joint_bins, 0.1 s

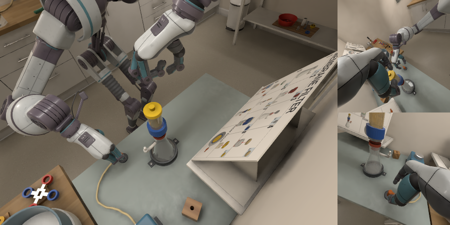R joints 2 48 45 130 62 -80 27, 488 -524 914, 7 23 -97, 97 -26 1, 26, tips 21 26 153, 22 90 155, 9 54 93. L joints 134 -6 -83 64 130 -79 -54, 618 -356 1187, 1 0 -100, 59 81 1, 20, tips 24 -30 133, 25 -87 135, 9 -54 93. Torso joints 399. Camera 848 -641 1525, -37 47 -80, 86 51 -9

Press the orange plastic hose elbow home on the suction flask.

128 130 126 129 125 126 130 55 128 128 128 128 128 128 128 128 128 128 136 127 139 127 133 134 44 128 128 128 128 128 128 128 128 128 128
